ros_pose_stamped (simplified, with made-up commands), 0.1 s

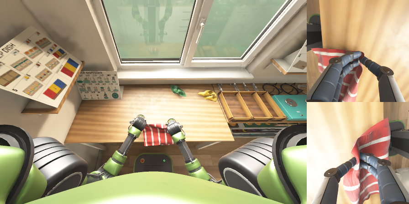R 365 -140 836, -2 0 -100, -99 11 2, 1, tips 0 -8 145, 12 8 146, -12 10 146. L 395 97 842, -2 0 -100, 100 10 -2, 0, tips 0 11 145, 12 -1 145, -12 0 146. Base. Head 0 58. Camera 100 0 1708, 53 0 -85, 0 -100 0
right_pose: {position: {x: 0.3651, y: -0.1399, z: 0.8360}, orientation: {x: 0.666, y: -0.746, z: -0.006, w: 0.006}}
right_gripper: {position: 0.0006}
right_thumb: {thumb_x: 0.0000, thumb_y: -0.0083, thumb_z: 0.1452}
right_index: {index_x: 0.0115, index_y: 0.0084, index_z: 0.1463}
right_middle: {middle_x: -0.0115, middle_y: 0.0105, middle_z: 0.1455}
left_pose: {position: {x: 0.3949, y: 0.0969, z: 0.8417}, orientation: {x: -0.672, y: -0.741, z: 0.009, w: 0.006}}
left_gripper: {position: 0.0000}
left_thumb: {thumb_x: 0.0000, thumb_y: 0.0107, thumb_z: 0.1446}
left_index: {index_x: 0.0115, index_y: -0.0006, index_z: 0.1454}
left_middle: {middle_x: -0.0115, middle_y: -0.0002, middle_z: 0.1463}
base: {forward: 0.0000, left: 0.0000, turn_left: 0.000}
head: {pan: -0.001, tilt: 1.013}

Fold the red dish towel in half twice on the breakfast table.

right_pose: {position: {x: 0.3971, y: -0.1401, z: 0.8318}, orientation: {x: 0.666, y: -0.746, z: -0.005, w: 0.006}}
right_gripper: {position: 0.0000}
right_thumb: {thumb_x: 0.0000, thumb_y: 0.0212, thumb_z: 0.1265}
right_index: {index_x: 0.0115, index_y: -0.0152, index_z: 0.1341}
right_middle: {middle_x: -0.0115, middle_y: -0.0119, middle_z: 0.1347}
left_pose: {position: {x: 0.4291, y: 0.0973, z: 0.8351}, orientation: {x: -0.671, y: -0.741, z: 0.007, w: 0.006}}
left_thumb: {thumb_x: 0.0000, thumb_y: -0.0164, thumb_z: 0.1283}
left_index: {index_x: 0.0115, index_y: 0.0199, index_z: 0.1335}
left_middle: {middle_x: -0.0115, middle_y: 0.0227, middle_z: 0.1330}
base: {forward: 0.0001, left: -0.0001, turn_left: 0.000}
